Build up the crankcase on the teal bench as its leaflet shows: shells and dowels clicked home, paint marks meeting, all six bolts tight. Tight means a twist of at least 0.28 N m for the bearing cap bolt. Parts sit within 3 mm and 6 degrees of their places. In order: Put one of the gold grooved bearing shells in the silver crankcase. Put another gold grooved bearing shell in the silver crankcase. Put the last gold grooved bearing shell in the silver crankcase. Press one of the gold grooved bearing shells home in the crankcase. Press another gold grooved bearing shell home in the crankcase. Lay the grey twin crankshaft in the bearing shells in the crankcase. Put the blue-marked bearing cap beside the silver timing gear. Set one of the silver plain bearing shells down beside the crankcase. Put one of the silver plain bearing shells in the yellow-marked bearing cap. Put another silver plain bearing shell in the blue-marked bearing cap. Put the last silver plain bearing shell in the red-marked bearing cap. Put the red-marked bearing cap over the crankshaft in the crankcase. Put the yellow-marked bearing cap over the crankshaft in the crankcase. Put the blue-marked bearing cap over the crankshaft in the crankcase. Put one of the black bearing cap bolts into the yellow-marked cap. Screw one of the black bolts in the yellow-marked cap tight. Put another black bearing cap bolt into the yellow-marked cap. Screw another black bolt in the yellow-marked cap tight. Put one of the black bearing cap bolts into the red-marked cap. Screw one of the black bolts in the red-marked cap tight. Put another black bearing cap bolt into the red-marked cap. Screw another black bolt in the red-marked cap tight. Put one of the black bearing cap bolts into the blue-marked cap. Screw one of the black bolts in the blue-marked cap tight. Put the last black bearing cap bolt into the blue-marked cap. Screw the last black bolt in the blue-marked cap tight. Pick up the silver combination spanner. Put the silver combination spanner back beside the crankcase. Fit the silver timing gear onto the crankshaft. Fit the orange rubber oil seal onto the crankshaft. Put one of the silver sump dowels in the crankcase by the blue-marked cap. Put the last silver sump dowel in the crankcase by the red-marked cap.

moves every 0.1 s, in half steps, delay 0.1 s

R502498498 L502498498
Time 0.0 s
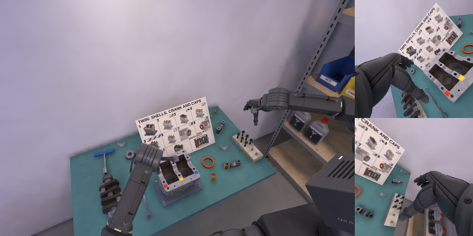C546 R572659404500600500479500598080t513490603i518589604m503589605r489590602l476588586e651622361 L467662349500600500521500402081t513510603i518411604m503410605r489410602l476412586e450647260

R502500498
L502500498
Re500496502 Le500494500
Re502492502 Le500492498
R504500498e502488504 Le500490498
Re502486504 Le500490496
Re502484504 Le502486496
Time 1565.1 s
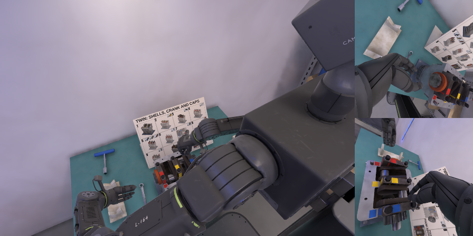C546 R496682370501600499403501524000t513533605i513547606m505537562r492534556l482532550e589647387 L439694337589527537541417463030t513482605i517439605m504439605r489439602l477437592e454622266

R492538502t501510497i502491497m500500498r500500498l500501499
R498528500t501507498i501493498m500500497l500500498
R502518500t500506498i500496499r500500497l500500498
R504508500t500503499i499500500m500500499r500500499l500500499
Rt501508498i501494498m500500501
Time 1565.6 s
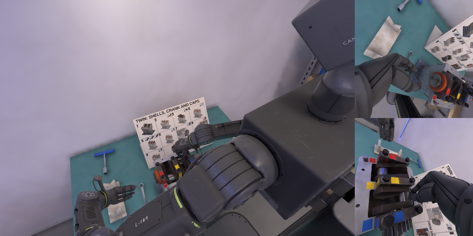C546 R491690371500600500404500528000t512534605i514543605m505537560r492534553l482533548e587649385 L439694337589527537541417463030t513482605i517439605m504439605r489439602l477437592e454622266

Rt501508497m499500500
Rt501508498m500500499r500500499
Rt501507498m500500499
Rt501507498
Rt501506498i501494498
hold
Rt501507498r500500501
Ri501493498
Rr500501500
hold
Rt501506498i500494498
Ri500495498
Rm500500501r500500501
Rt501506498i501496499
Rt501503499i500501500m500500502r500499501l500500501
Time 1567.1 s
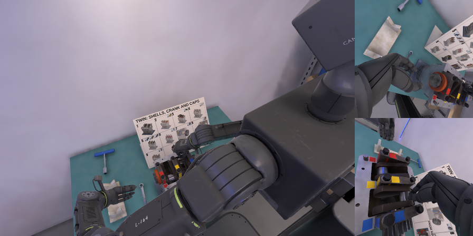C546 R492691371500600500404500528000t512534605i514542605m505537560r492535553l482533548e587649384 L439694337589527537541417463030t513482605i517439605m504439605r489439602l477437592e454622266

Ri500501500r500499502l500500502
Rt501507498i500496499r500500501
Rt501507498l501500500
hold
Rt501509498i501493498m500500499r500500499l500500499
Rt501509497m500500498r500500498l500500498
Rt501507498i501494498m500500498
Rt502505498i501497499m500500499
Rm500500501r500500501l500500501
hold
Rt501506498i500497499
Rt501507498i500496499
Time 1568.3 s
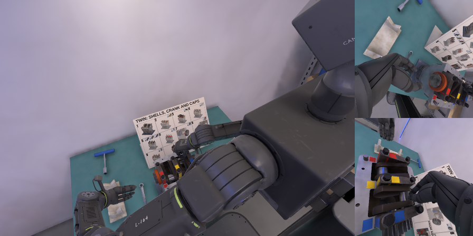C546 R492691371500600500404500528000t512534605i515542605m505537560r492534553l482533548e587649384 L439694337589527537541417463030t513482605i517439605m504439605r489439602l477437592e454622266

hold
Rt502509498i501494498
Rt502510497i502492497m500500498r500500498l500500499
Rt502509498i501493498l500501498
Rt501507498i500494498
Ri500494498l501500500
Rt502506498r500500501
Rm500500501
Rt502507498l500500501
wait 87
R502500500
R500502500
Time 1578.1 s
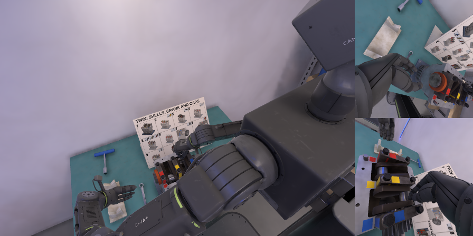C546 R492691371500600500404500528000t512534605i514542605m505537559r492534553l482533548e587649384 L439694337589527537541417463030t513482605i517439605m504439605r489439602l477437592e454622266

R498506502
R498508502
R500508502
R502506500
R502504500
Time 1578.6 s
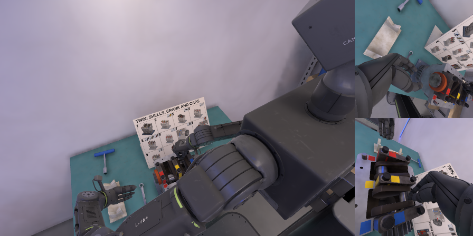C546 R491692372500600500404500528000t512534605i514542605m505537559r492534553l482533548e587649384 L439694337589527537541417463030t513482605i517439605m504439605r489439602l477437592e454622266

hold
R502502500
hold
R504502498
hold
